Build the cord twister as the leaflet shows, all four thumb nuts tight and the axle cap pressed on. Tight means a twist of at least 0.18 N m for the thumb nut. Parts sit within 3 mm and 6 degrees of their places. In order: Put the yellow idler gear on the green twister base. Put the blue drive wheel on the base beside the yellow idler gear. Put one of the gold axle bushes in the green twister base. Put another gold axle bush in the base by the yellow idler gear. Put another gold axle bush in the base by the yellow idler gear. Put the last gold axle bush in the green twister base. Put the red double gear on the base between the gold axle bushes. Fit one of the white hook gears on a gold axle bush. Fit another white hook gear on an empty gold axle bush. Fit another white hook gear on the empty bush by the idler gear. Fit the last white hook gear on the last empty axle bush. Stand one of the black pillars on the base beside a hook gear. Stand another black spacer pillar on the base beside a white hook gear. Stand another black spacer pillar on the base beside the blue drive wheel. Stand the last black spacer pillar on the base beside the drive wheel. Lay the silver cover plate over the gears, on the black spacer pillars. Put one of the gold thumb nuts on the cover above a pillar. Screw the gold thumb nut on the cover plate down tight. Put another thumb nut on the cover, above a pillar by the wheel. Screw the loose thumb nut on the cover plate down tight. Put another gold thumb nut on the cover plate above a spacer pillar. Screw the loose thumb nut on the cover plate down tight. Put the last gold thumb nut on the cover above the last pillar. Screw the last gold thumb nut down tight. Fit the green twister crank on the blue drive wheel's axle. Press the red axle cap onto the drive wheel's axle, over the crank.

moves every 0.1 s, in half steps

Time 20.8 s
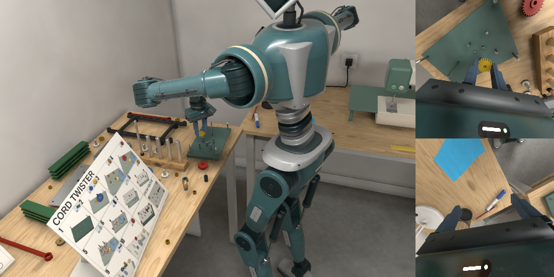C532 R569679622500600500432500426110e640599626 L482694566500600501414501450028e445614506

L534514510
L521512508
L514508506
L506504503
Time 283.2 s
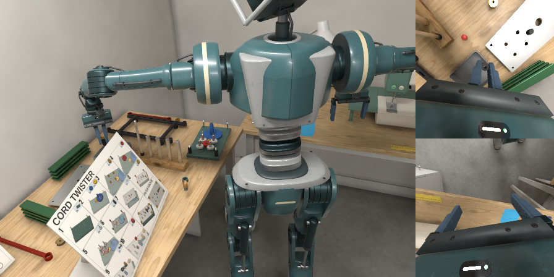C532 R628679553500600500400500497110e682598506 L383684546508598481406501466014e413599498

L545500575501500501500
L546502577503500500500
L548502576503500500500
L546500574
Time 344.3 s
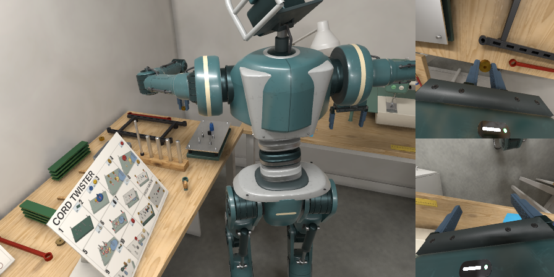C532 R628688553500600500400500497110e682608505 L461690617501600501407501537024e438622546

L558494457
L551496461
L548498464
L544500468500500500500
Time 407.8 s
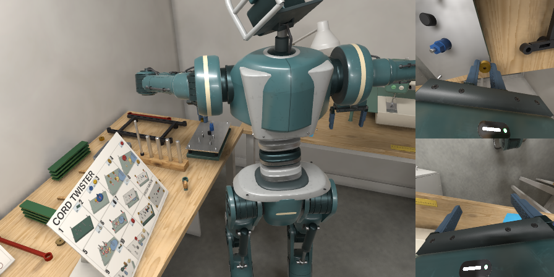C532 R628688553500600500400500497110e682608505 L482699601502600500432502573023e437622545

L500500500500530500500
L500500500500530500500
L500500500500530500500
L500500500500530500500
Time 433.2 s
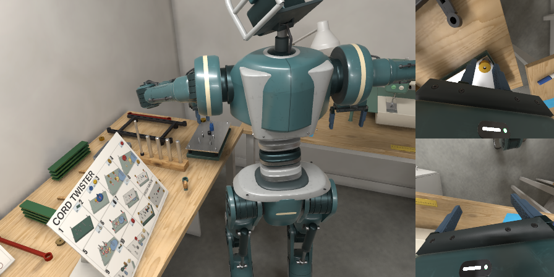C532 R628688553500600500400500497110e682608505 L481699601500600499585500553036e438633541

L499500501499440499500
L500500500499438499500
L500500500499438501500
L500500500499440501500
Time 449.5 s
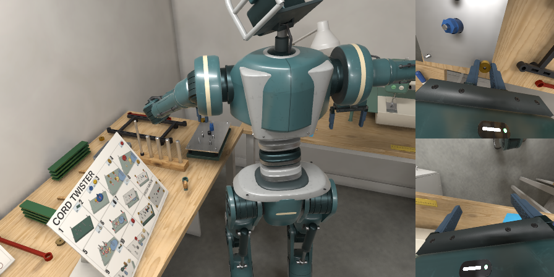C532 R628688553500600500400500497110e682608505 L482699602502600501407501538023e443647537

L500500500500580500500
L500500500500580500500
L500500500500580500500
L500500500500568500500
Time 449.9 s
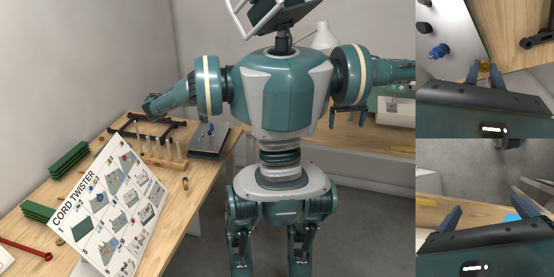C532 R628688553500600500400500497110e682608505 L482699601502600500445501584025e442644538

L500500500500546500500
L500500500500532500500
L500500500500528500507
L500500500501526499500
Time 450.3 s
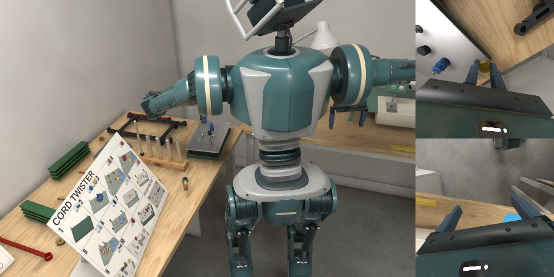C532 R628688553500600500400500497110e682608505 L482699601502600499469501595025e441643538

L500500500501526499500
L500500500500526500500
L500500500500526500500
L500500500500526500507
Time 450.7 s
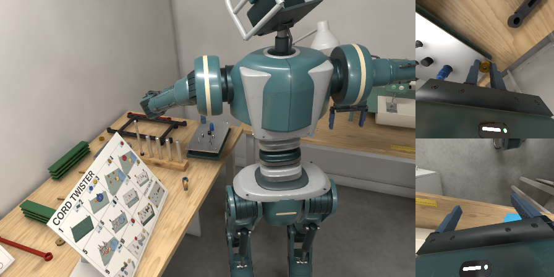C532 R628688553500600500400500497110e682608505 L482699601502600499491501600024e441642538

L500500500501538501500
L500500500501560501500
L500500500500576500500
L500500500500568500507
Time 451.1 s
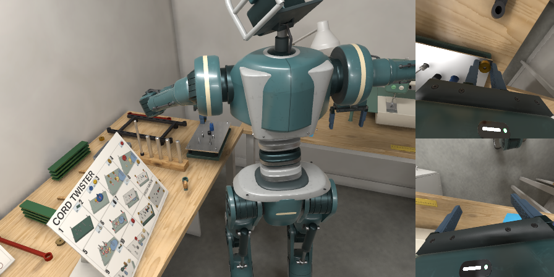C532 R628688553500600500400500497110e682608505 L481699601501600499532501595025e440640539

L500500500501546499500
L500500500501532499500
L499500501500526500500
L500500500500526500500
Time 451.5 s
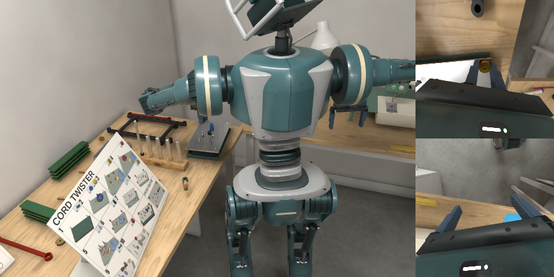C532 R628688553500600500400500497110e682608505 L481699601501600499558500582024e440639539

L500500500500526500507
L500500500501526501500
L500500500501526501507
L500500500500526500500
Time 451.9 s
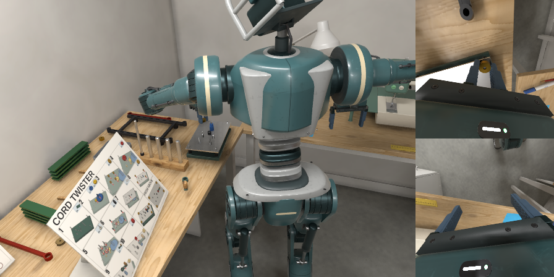C532 R628688553500600500400500497110e682608505 L481699601501600499573500568024e439639539

L500500500500520500500
L500500500500510500500
hold
hold
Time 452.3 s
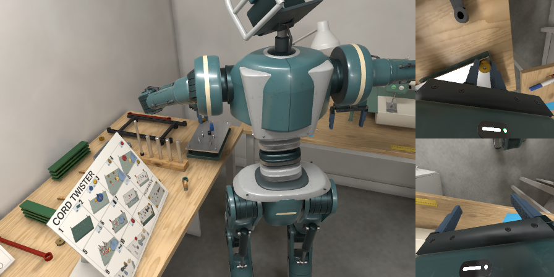C532 R628688553500600500400500497110e682608505 L481699601500600499579500562024e439638540

L500500500500502500514e509522492
L500500500500502500513
hold
hold
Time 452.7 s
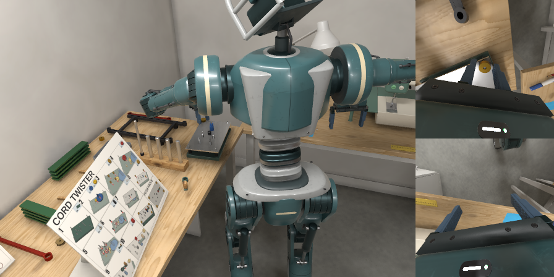C532 R628688553500600500400500497110e682608505 L481699601500600499579500561037e440641538

hold
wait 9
L500500500500500500497
hold
L500500500500500500497
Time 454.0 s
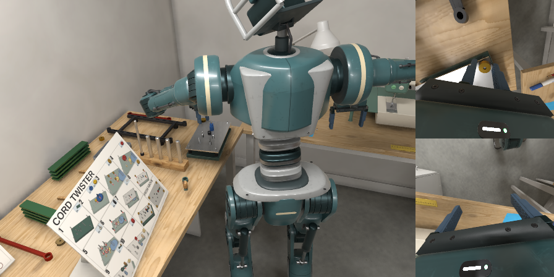C532 R628688553500600500400500497110e682608505 L481699601500600499579500561032e440641539

hold
L500500500500500500497
hold
L500500500500500500497
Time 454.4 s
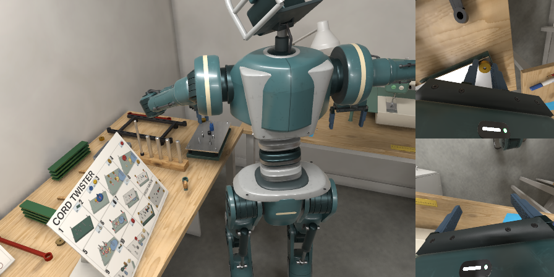C532 R628688553500600500400500497110e682608505 L481699601500600499579500561026e440641539

hold
L500500500500500500497
hold
hold
hold
L500500500500500500497
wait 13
L500500500500506500500
L500500500500520500500
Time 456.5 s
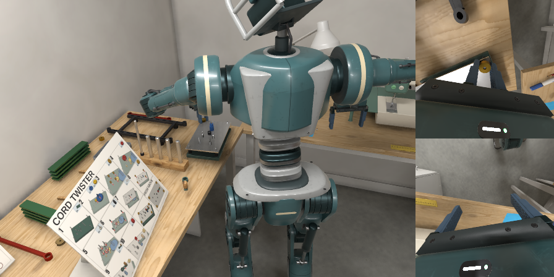C532 R628688553500600500400500497110e682608505 L481699601500600499580500560025e440641539

L500500500500528500500
L500500500500526500500
L500500500501518499500
L500500500501514499500
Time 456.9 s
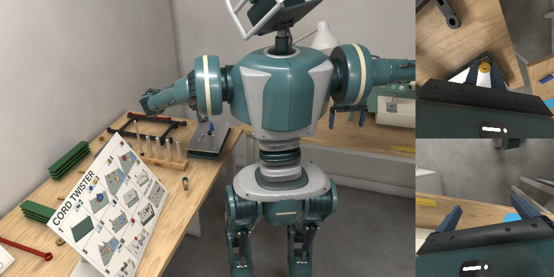C532 R628688553500600500400500497110e682608505 L481699601500600499589500545025e440640539

L500500500500512500500
L500500500500510500500
L500500500500510500500
L500500500500510500500
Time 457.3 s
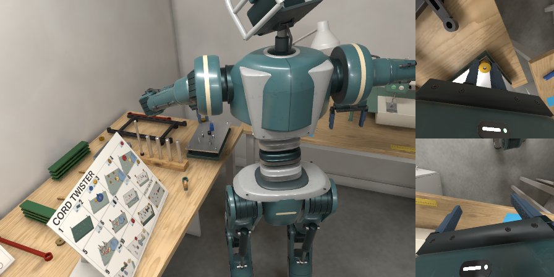C532 R628688553500600500400500497110e682608505 L481699601500600499593500538025e440640539

L500500500500510500500
L500500500500512500500
L500500500500516500500
L500500500500522500500
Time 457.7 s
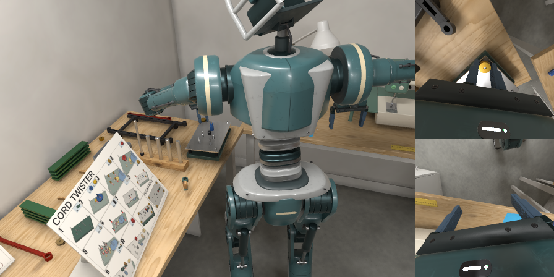C532 R628688553500600500400500497110e682608505 L481699601500600499596500529025e440640539

L500500500500528500500
L500500500500530500500
L499500501500530500500
L500500500500530500500
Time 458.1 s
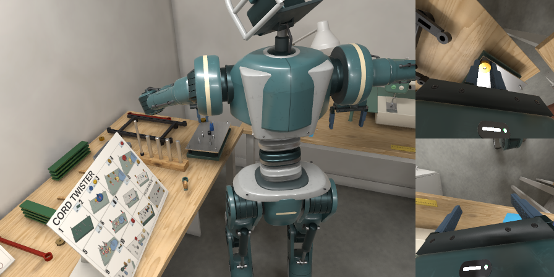C532 R628688553500600500400500497110e682608505 L481699601500600499600500507024e440639539

L500500500500530500497
L500500500501530499500
L500500500501530499500
L500500500500524500500
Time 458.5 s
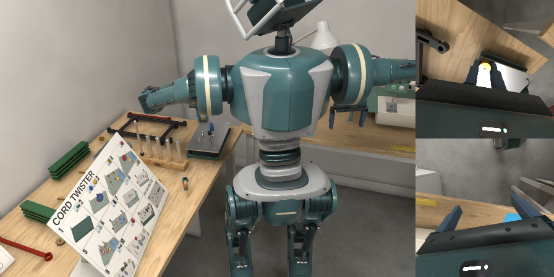C532 R628688553500600500400500497110e682608505 L481699601500600499599500485025e439638539

L500500500500514500507
hold
hold
hold
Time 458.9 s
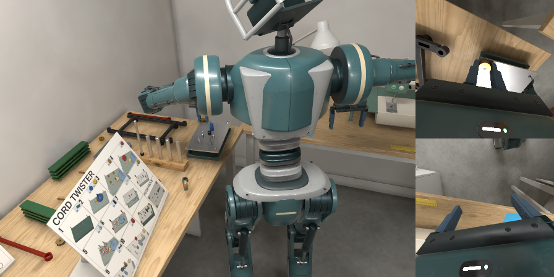C532 R628688553500600500400500497110e682608505 L481699601500600500598500479025e439638539

hold
L500500500500500500514
hold
hold
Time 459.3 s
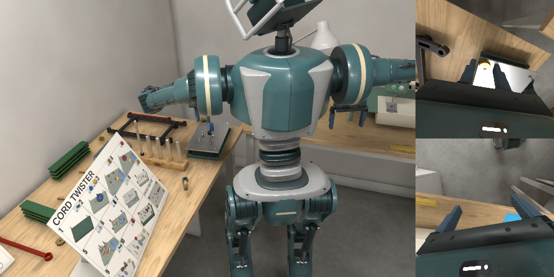C532 R628688553500600500400500497110e682608505 L481699601500600500598500479039e439638539

hold
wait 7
L500500500500486500500
L500500500500462500500
L500500500500444500500
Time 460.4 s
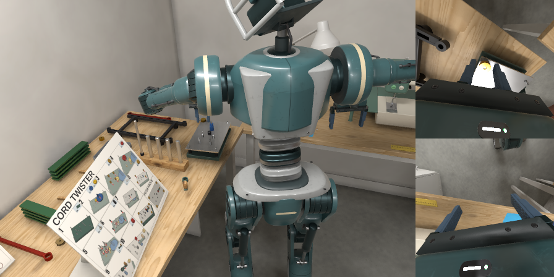C532 R628688553500600500400500497110e682608505 L481699601500600499600500498039e439639539

L500500500500440500500
L500500500500440500500
L500500500500440500500
L500500500499440501500
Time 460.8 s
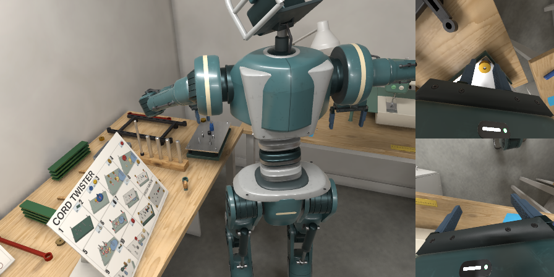C532 R628688553500600500400500497110e682608505 L481699601500600499590500543039e440640538

L500500500497438500500
L500500500499440499500
L500500500500440500500
L501500501500440500500
